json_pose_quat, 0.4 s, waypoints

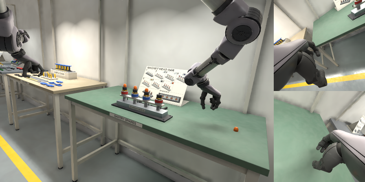R 163 -651 966, 0 1 -100, -25 -97 -1, 35, tips 15 22 124, 23 72 125, 5 72 125, -11 40 66, -27 37 59. L 627 249 1066, 0 0 -100, -74 68 0, 26, tips 16 -18 109, 23 -75 110, 5 -43 74, -11 -40 66, -27 -38 59. Base. Camera -463 45 1235, 90 -38 -23, -38 -93 5
{"right": {"position": [0.163, -0.651, 0.966], "rotation": [0.003, -0.992, 0.127, 0.001], "gripper": 0.035, "thumb": [0.015, 0.022, 0.124], "index": [0.023, 0.072, 0.125], "middle": [0.005, 0.072, 0.125], "ring": [-0.011, 0.040, 0.066], "little": [-0.027, 0.037, 0.059]}, "left": {"position": [0.627, 0.249, 1.066], "rotation": [0.001, -0.402, 0.916, -0.002], "gripper": 0.026, "thumb": [0.016, -0.018, 0.109], "index": [0.023, -0.075, 0.110], "middle": [0.005, -0.043, 0.074], "ring": [-0.011, -0.040, 0.066], "little": [-0.027, -0.038, 0.059]}, "base": [0.000, 0.000, 0.000]}

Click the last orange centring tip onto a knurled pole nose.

{"right": {"position": [0.055, -0.755, 0.914], "rotation": [0.002, -0.992, 0.127, 0.001], "gripper": 0.036, "ring": [-0.012, 0.040, 0.065], "little": [-0.027, 0.038, 0.059]}, "left": {"index": [0.024, -0.075, 0.110], "middle": [0.005, -0.043, 0.073], "ring": [-0.012, -0.040, 0.065]}}
